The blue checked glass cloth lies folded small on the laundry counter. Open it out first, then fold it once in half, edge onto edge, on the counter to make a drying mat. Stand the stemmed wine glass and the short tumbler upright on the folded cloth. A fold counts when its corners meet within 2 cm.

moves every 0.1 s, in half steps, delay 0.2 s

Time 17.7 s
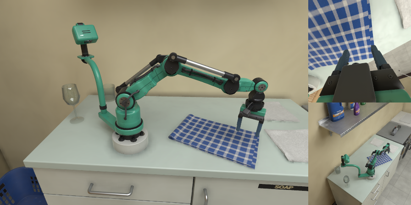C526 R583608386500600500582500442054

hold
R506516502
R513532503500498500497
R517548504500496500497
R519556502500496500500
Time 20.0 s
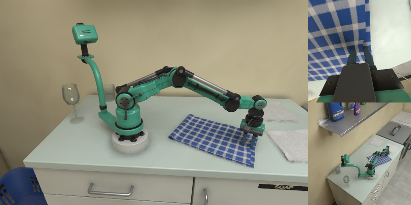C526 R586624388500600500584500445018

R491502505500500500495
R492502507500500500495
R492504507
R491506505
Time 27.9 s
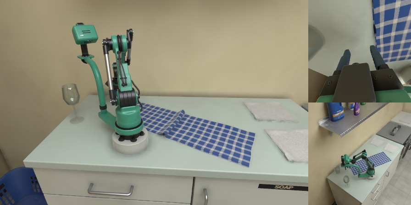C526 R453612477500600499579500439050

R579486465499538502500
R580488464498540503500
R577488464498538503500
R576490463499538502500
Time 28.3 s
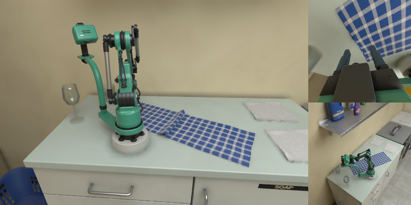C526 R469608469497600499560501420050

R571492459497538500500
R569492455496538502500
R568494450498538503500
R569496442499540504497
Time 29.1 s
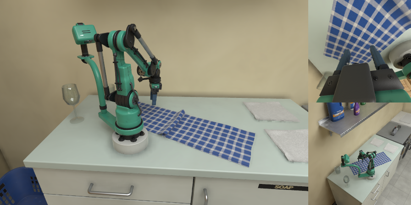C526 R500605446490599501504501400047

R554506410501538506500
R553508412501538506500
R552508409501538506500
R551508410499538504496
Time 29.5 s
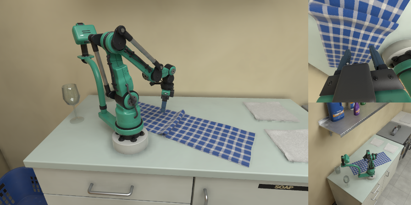C526 R509606430486599505479502402047

R551508410498536506500
R548508418499534507500
R541506433501528506500
R527504453500520503500
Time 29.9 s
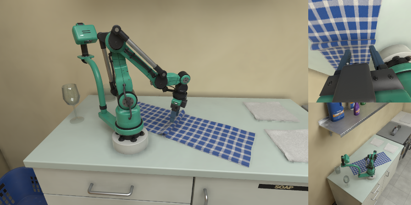C526 R519608411484598510453501412043

R516502474
hold
hold
hold
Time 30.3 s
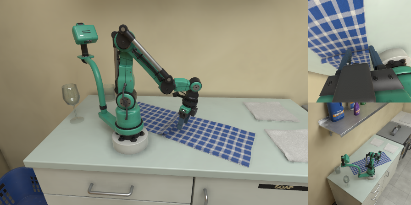C526 R524609402483598513443500418043

R521506496497500498503
R546512493497500495506
R573516489495500493500
R592520484495500491510
R602522481493500489500
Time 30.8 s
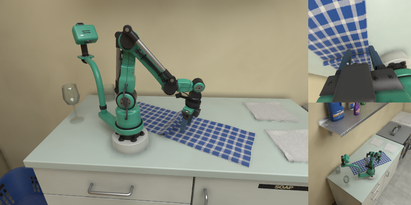C526 R533611401486598510443500418049

R603522480493500489504
R607522481493500489500
R606524482493500489503
R601522483493500489500
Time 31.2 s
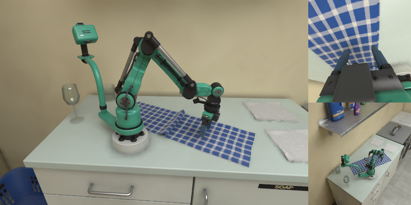C526 R555616396493600505443500418057

R592522484493500489500
R567526487495500491500
R542530492
R518526497
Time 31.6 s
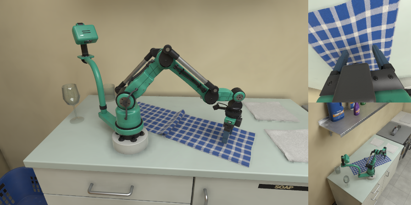C526 R573621392499600500443500418060

R510518497
R513508493
R523502487
R529500482
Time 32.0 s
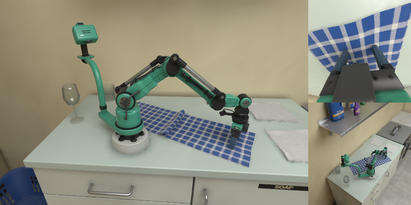C526 R576625391500600500443500418060

R533500478
R532500479
R528498484
R515482491
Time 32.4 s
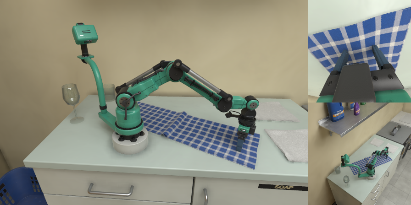C526 R582625388500600500443500418060

R500464497
R471456508502500501500
R442458515503500505495
R417470521505500507500
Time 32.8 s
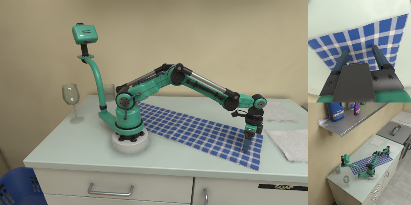C526 R584620386500600500443500418060

R406482522505500509491
R397488523507500511500
R399488524507500511497
R399488524507500511500
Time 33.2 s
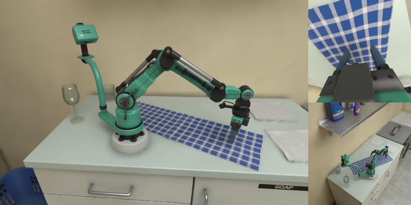C526 R566614391495600504443500418051

R400490523507500511496
R403490522507500511500
R413490520505500509500
R427492518504500508500
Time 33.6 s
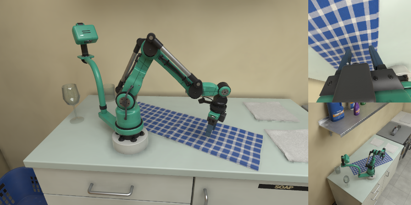C526 R543611397488599510443501418044

R449494513502500507500
R474496507
hold
hold
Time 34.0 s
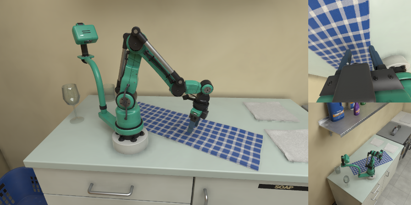C526 R532610400484598511443500418044

hold
R491512495500500500497
R483526492500498500500
R475540490499498502500
R472546490498496503500
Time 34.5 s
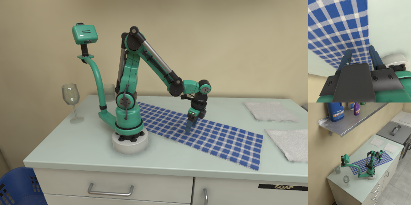C526 R530612399483598511443500418044

R479544491
R491538495
R497528498
R500518500
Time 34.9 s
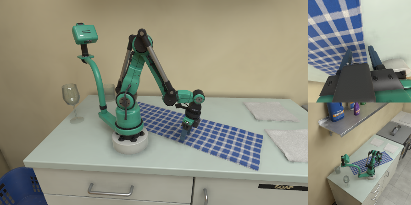C526 R526621398482598510444498417041

R500508500
hold
hold
R502500501500500500491
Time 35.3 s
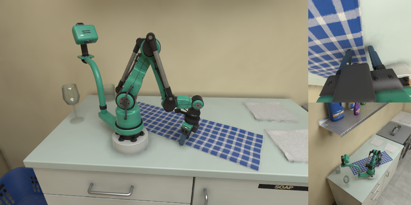C526 R526624397482598510445498417041

R500500503500500500483
R502500504
R503500505500500500475
R505500507
R504500508500500500492
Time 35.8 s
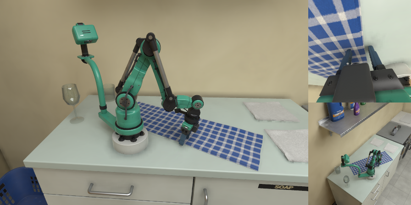C526 R526624398482598510445498417022

R505500509
R507500508
R507500508
R504498508
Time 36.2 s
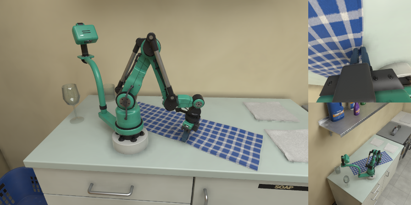C526 R527624400482598510445498417007

R504498508
R503500505500500500495
hold
hold
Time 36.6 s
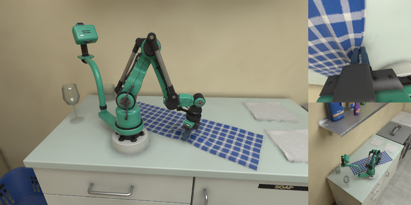C526 R528624401482598510445498417006

hold
hold
hold
hold
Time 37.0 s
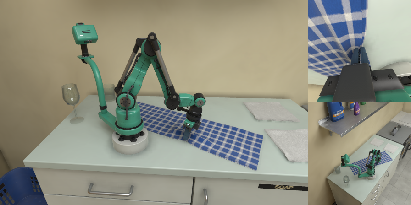C526 R528624401482598510445498417003

R502486504
R505472509
R507466511
R505468509
R503480505
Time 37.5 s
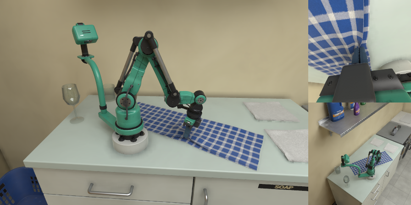C526 R529620403482598510444498417002

R502492501
hold
R500500500
hold
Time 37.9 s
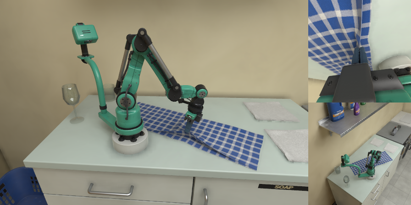C526 R530616403482598510444498417002

hold
R500498503
R507486513498500496500
R514468527496500492500
R524450544494502488500
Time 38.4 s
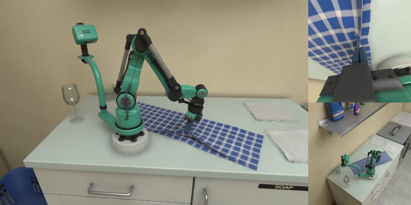C526 R530616404482598510444498417002

R531436558494502485500
R536430567492502484500
R538432568492502484500
R543434575497504482500
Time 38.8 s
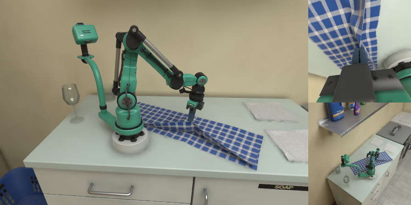C526 R536603416492600504443499418002

R546442577502504484500
R550448585510504487500
R553458588514504488500
R556474593517504488500
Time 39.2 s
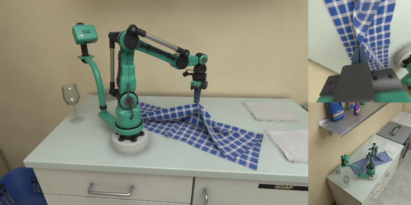C526 R545591429502600503442504419002

R559492593520506485500
R560514594524510483500
R560532591525512482500
R558546585523514480500
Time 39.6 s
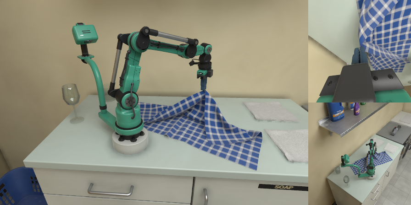C526 R557587449512598515440519423002

R554554579523514480500
R549556570521512481500
R541554558518510484500
R534552547514506488500
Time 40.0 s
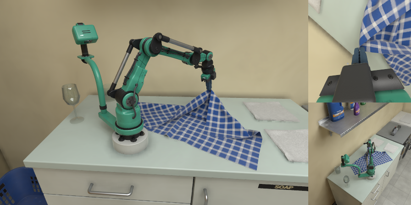C526 R569596466527592529437540433002

R527548540509502492500
R524548534506500492500
R522548533505500494500
R522550530507500495500
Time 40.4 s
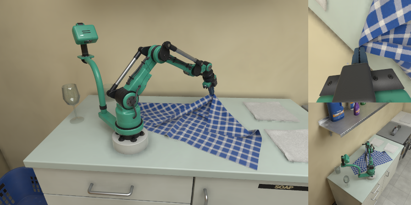C526 R577608477537586535439551440002

R522550530507500495500
R519544528505500494500
R514536524505500494500
R507520513
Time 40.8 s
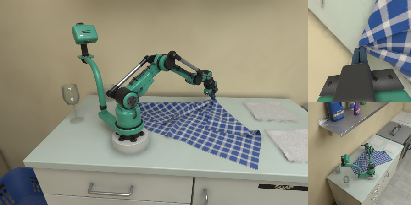C526 R581617482540583539440555442002

R503508505
hold
hold
hold
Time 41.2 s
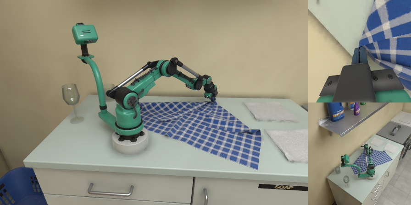C526 R582621485541582540442557443002

hold
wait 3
R503498502500500500512
R506496505500500500525
R506494505
